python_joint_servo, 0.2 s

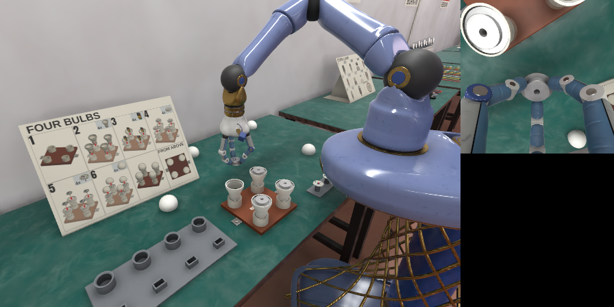R joints -132 -58 -121 113 -67 53 54, 483 -23 97, 0 -1 -100, 100 -8 0, 32, tips 0 -24 146, 21 12 147, -21 12 147. Torso joints 592. Base. Camera 336 671 491, 20 -86 -47, -98 -22 -2
arm.servo_j([-2.306, -1.021, -2.104, 1.976, -1.177, 0.928, 0.936])
arm.gripper.move(0.032)
arm.move_thumb(0.000, -0.024, 0.146)
arm.move_index(0.021, 0.012, 0.147)
arm.move_middle(-0.021, 0.012, 0.147)
torso.move(0.592)
base.move(0.000, 0.000, 0.000)

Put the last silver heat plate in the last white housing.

arm.servo_j([-2.392, -0.994, -2.073, 2.010, -1.155, 0.935, 1.049])
arm.gripper.move(0.018)
arm.move_thumb(0.000, -0.021, 0.145)
arm.move_index(0.017, 0.009, 0.145)
arm.move_middle(-0.017, 0.010, 0.145)
